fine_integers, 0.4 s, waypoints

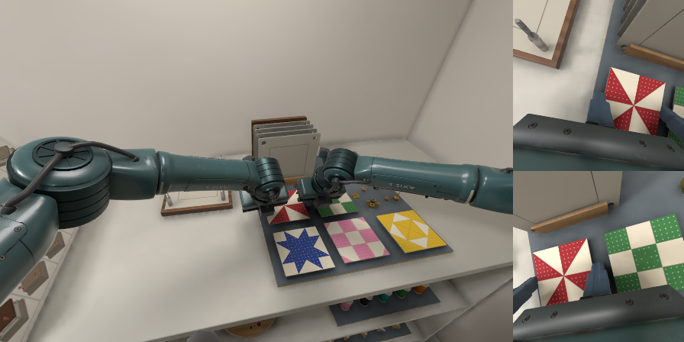R 533 -250 28, 43 5 -90, -3 -100 -7, 0. L 535 -118 26, 43 -6 -90, 0 -100 7, 0. Base. Head -12 38. Camera 114 -17 494, 77 -16 -61, -20 -98 0
53304,-24994,2754,-30039,649,-6690,0,53530,-11810,2626,30014,266,6710,0,0,0,0,-2013,6597

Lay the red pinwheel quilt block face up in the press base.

53195,-23646,4102,-29821,503,-6656,0,53352,-12024,4002,29819,174,6636,0,6,21,-2,-1998,6594
